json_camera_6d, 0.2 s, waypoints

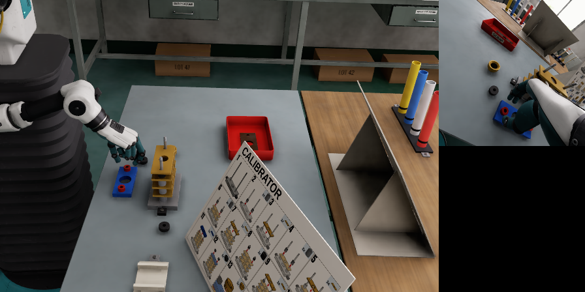R -268 37 1357, -3 81 59, 100 3 0, 35, tips 15 22 124, 23 72 125, 6 72 126, -10 40 66, -21 39 60. Base. Camera 1683, 3 -81 -58
{"arm": {"position": [-0.268, 0.037, 1.357], "rotation": [0.023, -0.588, 0.808, 0.999, 0.035, -0.003], "gripper": 0.035, "thumb": [0.015, 0.022, 0.124], "index": [0.023, 0.072, 0.125], "middle": [0.006, 0.072, 0.126], "ring": [-0.010, 0.040, 0.066], "little": [-0.021, 0.039, 0.060]}, "base": [0.000, 0.000, 0.000]}

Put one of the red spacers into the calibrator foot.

{"arm": {"position": [-0.268, 0.044, 1.361], "rotation": [0.023, -0.588, 0.808, 0.999, 0.036, -0.002], "gripper": 0.036, "thumb": [0.015, 0.021, 0.125], "index": [0.023, 0.072, 0.125], "middle": [0.006, 0.072, 0.126], "ring": [-0.010, 0.040, 0.066], "little": [-0.021, 0.039, 0.059]}, "base": [0.000, 0.000, 0.000]}
